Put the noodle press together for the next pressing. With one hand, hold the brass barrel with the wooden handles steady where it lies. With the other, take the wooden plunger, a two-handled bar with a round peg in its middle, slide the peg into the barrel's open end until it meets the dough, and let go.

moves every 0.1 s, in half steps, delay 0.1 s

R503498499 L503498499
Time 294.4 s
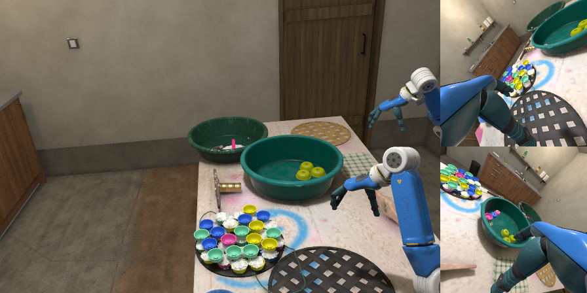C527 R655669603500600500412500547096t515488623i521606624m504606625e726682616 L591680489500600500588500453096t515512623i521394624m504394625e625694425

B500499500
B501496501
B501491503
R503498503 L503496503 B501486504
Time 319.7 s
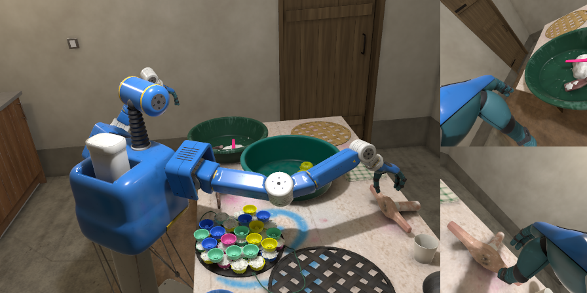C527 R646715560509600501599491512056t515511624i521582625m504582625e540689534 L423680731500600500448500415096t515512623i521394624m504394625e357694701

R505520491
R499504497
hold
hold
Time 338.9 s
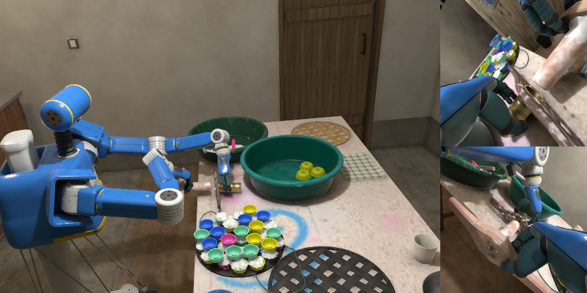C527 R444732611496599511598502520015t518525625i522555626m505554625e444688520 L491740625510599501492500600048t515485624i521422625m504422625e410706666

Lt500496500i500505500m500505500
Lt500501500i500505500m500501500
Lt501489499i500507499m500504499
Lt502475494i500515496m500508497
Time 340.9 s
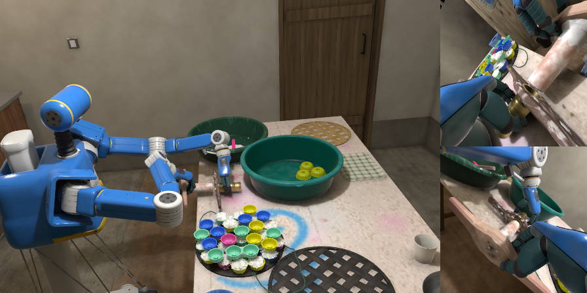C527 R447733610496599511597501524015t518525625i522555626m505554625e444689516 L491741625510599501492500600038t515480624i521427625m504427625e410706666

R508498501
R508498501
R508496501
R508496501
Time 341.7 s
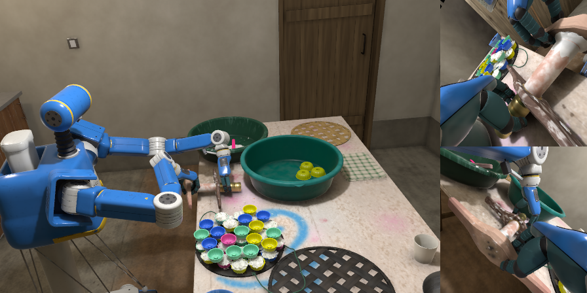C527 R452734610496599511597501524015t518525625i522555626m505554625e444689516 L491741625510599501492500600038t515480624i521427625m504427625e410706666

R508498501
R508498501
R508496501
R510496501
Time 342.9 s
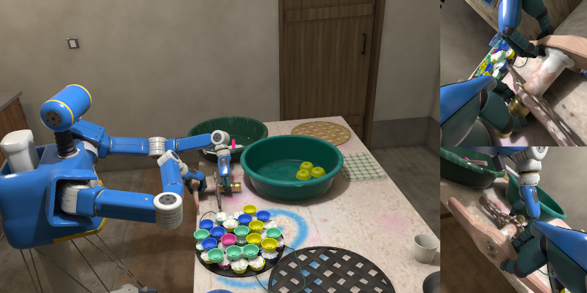C527 R459735611496599511597501524015t518525625i522555626m505554625e443690516 L491741625510599501492500600038t515480624i521427625m504426625e410706666

R508496501
R508498501
R508498501
R508496501
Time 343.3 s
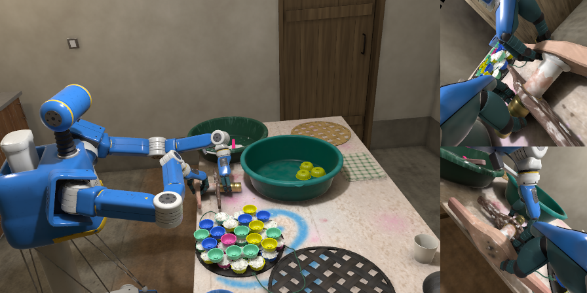C527 R461735611496599511597501524015t518525625i522555626m505554625e444689516 L491741625510599501492500600038t514480624i521427625m504426625e410706666

R510496501
R510496501
R508496501
R508498501
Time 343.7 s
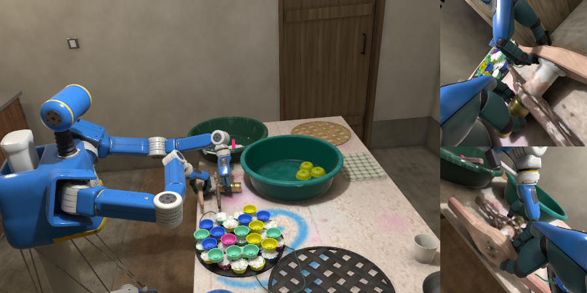C527 R464735612496599511597501524015t518525625i522555626m505554625e444689516 L491741625510599501492500600038t514480624i521427625m504426625e410706666

R508498501
R508496501
R508496501
R508496501
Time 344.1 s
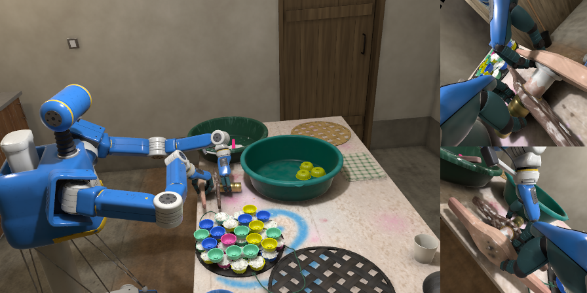C527 R466736612496599511597501524015t518525625i522555626m505554625e444689516 L491741625510599501492500600038t514480624i521427625m504426625e410706666

R508498501
R508498501
R509496499
R511496499 Lt505465488
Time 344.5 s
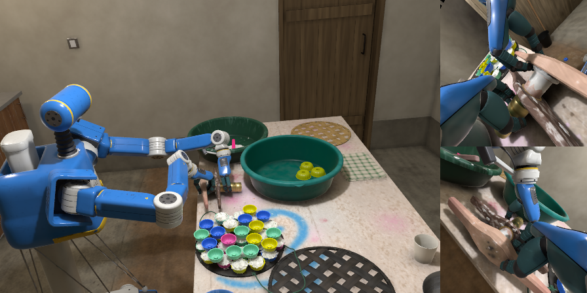C527 R468736612496599511597501524015t518524625i521555626m505553625e444689516 L492741625511599501491499600038t514480624i521427625m504426625e410706666

R496496499 L496496499500500500500
hold
hold
hold
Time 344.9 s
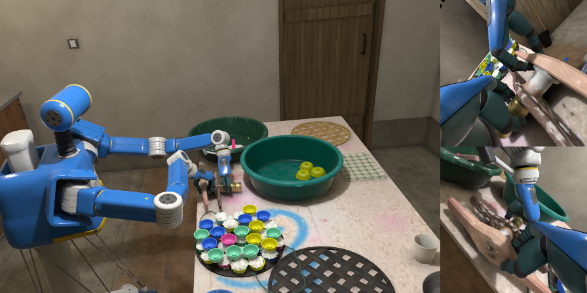C527 R468736612496599511597501524015t518524625i521555625m505553625e444689516 L492741625511599501491500600038t515480624i521427625m504426625e410706666

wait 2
Rt503529491i498483492m500492496
Rt501510498i499494498m500497499
Rt500499500i501501500m500501500
Rt500497500i502503500m500503500
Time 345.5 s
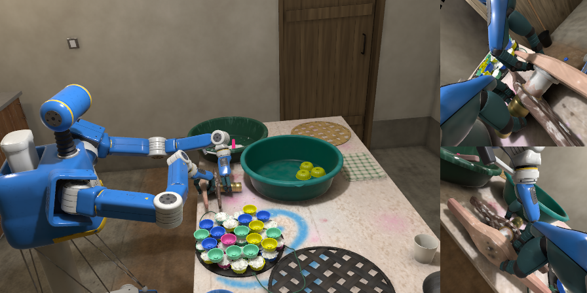C527 R468736612496599511597501524017t518522625i520556626m504554625e444689516 L492741625511599501491500600038t515480624i521427625m504426625e410706666

Rt500496500i501505500m500505500
Rt499488499i501522500m500516500
Rt498490499i500518500m500519501
Rt498496499
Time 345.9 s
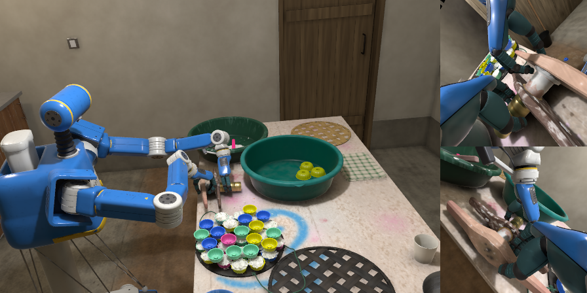C527 R468736612497599511597501524036t517515625i522568626m504564625e444689516 L491740625511599501492500600038t515480624i521427625m504426625e410706666

Rt498505500
Rm500504500
Rt499505500
Rm500504500
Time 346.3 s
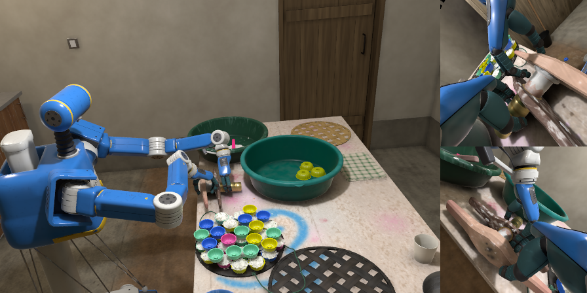C527 R468736612497599511597501524043t515516624i521576625m504573625e444689516 L492741625511599501491500600038t515480624i521427625m504426625e410706666

hold
Rm500504500
Rm500504500
R498492499 Lt502473492i499518495m500509498
R500474500m500504501 Lt501491498i500506499m500503499
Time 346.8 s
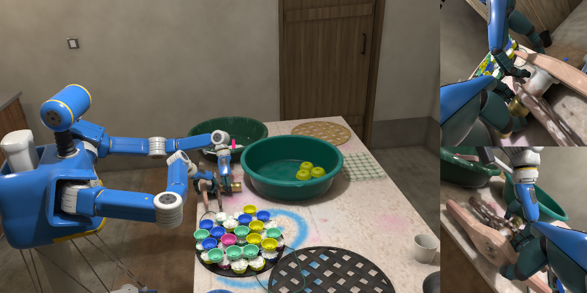C527 R468736612496599511597501524042t515518624i521576625m504574625e444689516 L492741625511599501491500600038t515480624i521427625m504427625e410706666

R500454500499500502500m500504501 Lt500501500i500499500m500499500
R498438499m500501500 Lt500503500i500497500m500497500
R499426497m500498500 L498498499t500504500i500495500m500495500
R496422492 Lt500516500i500483500m500483500
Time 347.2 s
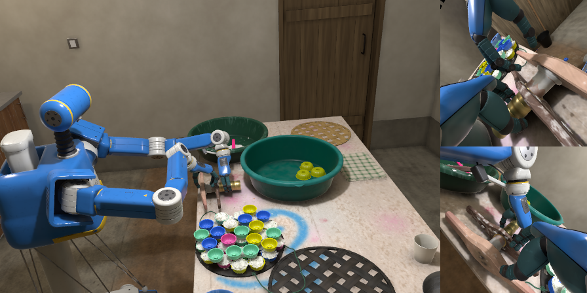C527 R468726612496599511597502523044t515518624i521576625m504578625e444685516 L491741625511599501492500600043t515483624i521425625m504425625e410706666

R494424486m500498500e501458492 L498494499t500516500i500483500
R493426475e496456480 L498476499t500512500i500488500
R490432465 L498456499t500504500
R487438454 L496434499
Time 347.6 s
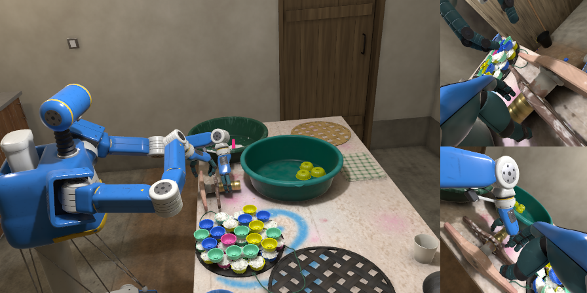C527 R467710608496599511597501523042t515518624i521576625m504576625e444676514 L492738625510599501491500600075t515498624i521408626m504409625e410705666

R487446448 L496418501
R487456454 L492412506
R490468465 L485414514
R493482481 L477418526
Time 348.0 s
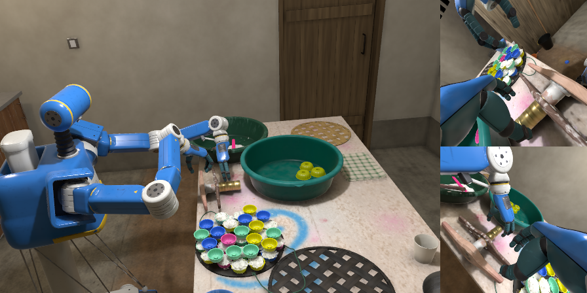C527 R465700598496599511597501523042t515518624i521576625m504576625e441671506 L491721626511599501491499600075t515498624i521408626m504408625e412698667

L470426536
L463436543
L460444546
L466456540
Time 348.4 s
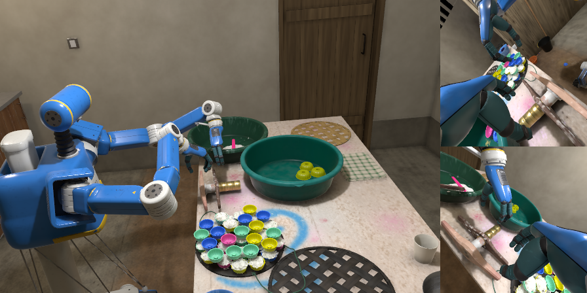C527 R465699597496599511597502524042t515518624i521576625m504576625e441670503 L484706634511599502491499600075t515498624i521408626m504408625e410693673

R498496499 L474468528
L486482512
hold
hold
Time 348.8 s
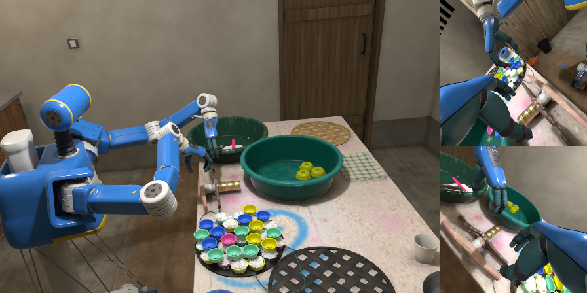C527 R465699597496599511597502524042t515518624i521576625m504576625e441670503 L480700639511599501492500600075t515498624i521408626m504408625e408692678

hold
L498498499
hold
L498498499
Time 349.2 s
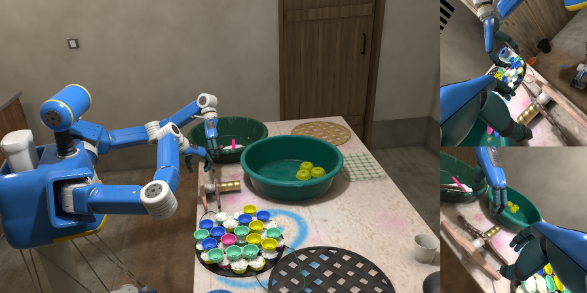C527 R465699597496599511597502524042t515518624i521576625m504576625e441670503 L480701639510599501491500600075t515498624i521408626m504408625e408691678

hold
L498498499
hold
hold
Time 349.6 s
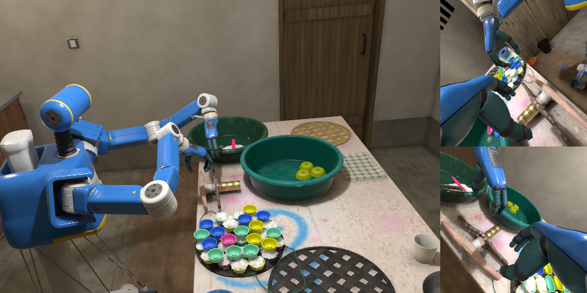C527 R465699597496599511597502524042t515518624i521576625m504576625e441670503 L480701639511599501492499600075t515498624i521408626m504408625e408692678

done
